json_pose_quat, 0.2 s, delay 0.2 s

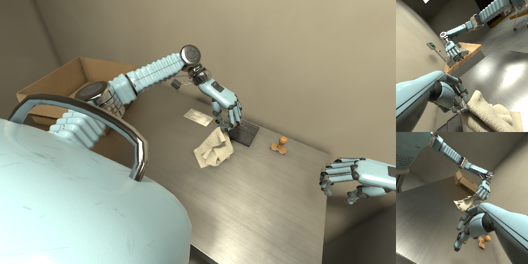R 560 -316 1039, 1 0 -100, 7 100 0, 31, tips 16 65 127, 25 113 127, 7 113 127, -11 114 123, -28 117 106. L 621 57 1044, 0 -1 -100, -3 100 -1, 0, tips 16 -79 126, 26 -92 127, 7 -94 127, -11 -90 122, -28 -93 106. Camera 135 -91 1462, 66 33 -68, 51 -85 9
{"right": {"position": [0.560, -0.316, 1.039], "rotation": [0.003, 0.037, 0.999, 0.001], "gripper": 0.031, "thumb": [0.016, 0.065, 0.127], "index": [0.025, 0.113, 0.127], "middle": [0.007, 0.113, 0.127], "ring": [-0.011, 0.114, 0.123], "little": [-0.028, 0.117, 0.106]}, "left": {"position": [0.621, 0.057, 1.044], "rotation": [0.002, 0.014, -1.000, 0.005], "gripper": 0.000, "thumb": [0.016, -0.079, 0.126], "index": [0.026, -0.092, 0.127], "middle": [0.007, -0.094, 0.127], "ring": [-0.011, -0.090, 0.122], "little": [-0.028, -0.093, 0.106]}}

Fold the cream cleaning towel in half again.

{"right": {"rotation": [0.002, 0.037, 0.999, 0.002], "gripper": 0.032}, "left": {"position": [0.642, 0.064, 1.030], "rotation": [-0.001, 0.015, -1.000, 0.002], "thumb": [0.017, -0.086, 0.124], "index": [0.024, -0.088, 0.126], "middle": [0.007, -0.091, 0.126]}}
